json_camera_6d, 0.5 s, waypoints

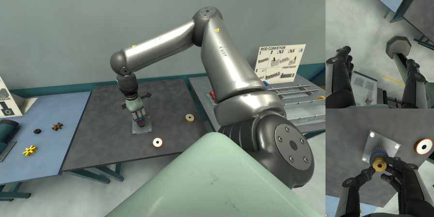R -142 39 605, -1 64 77, 59 62 -51, 20, tips 0 -19 144, 23 19 147, 0 19 146, -23 8 144. L -528 239 125, 0 64 77, 81 -45 38, 126, tips 0 76 145, 23 -74 147, 0 -74 147, -23 -74 147. Base. Head -36 50. Camera 604, 0 -64 -77
{"right": {"position": [-0.142, 0.039, 0.605], "rotation": [0.805, -0.452, 0.385, 0.594, 0.620, -0.513], "gripper": 0.020, "thumb": [0.000, -0.019, 0.144], "index": [0.023, 0.019, 0.147], "middle": [0.000, 0.019, 0.146], "ring": [-0.023, 0.008, 0.144]}, "left": {"position": [-0.528, 0.239, 0.125], "rotation": [-0.589, -0.619, 0.519, 0.808, -0.452, 0.378], "gripper": 0.126, "thumb": [0.000, 0.076, 0.145], "index": [0.023, -0.074, 0.147], "middle": [0.000, -0.074, 0.147], "ring": [-0.023, -0.074, 0.147]}, "base": [0.000, 0.000, 0.000], "head": [-0.630, 0.873]}

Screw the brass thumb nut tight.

{"right": {"position": [-0.138, 0.031, 0.611], "rotation": [0.881, 0.365, -0.302, -0.474, 0.675, -0.565], "gripper": 0.006, "thumb": [0.000, -0.003, 0.138], "index": [0.023, 0.007, 0.143], "middle": [0.000, 0.009, 0.143], "ring": [-0.023, 0.007, 0.143]}, "left": {"position": [-0.528, 0.239, 0.124], "rotation": [-0.589, -0.621, 0.518, 0.808, -0.449, 0.381], "gripper": 0.126, "thumb": [0.000, 0.076, 0.145], "index": [0.023, -0.074, 0.147], "middle": [0.000, -0.074, 0.147], "ring": [-0.023, -0.074, 0.147]}, "base": [0.000, 0.000, 0.000], "head": [-0.630, 0.873]}
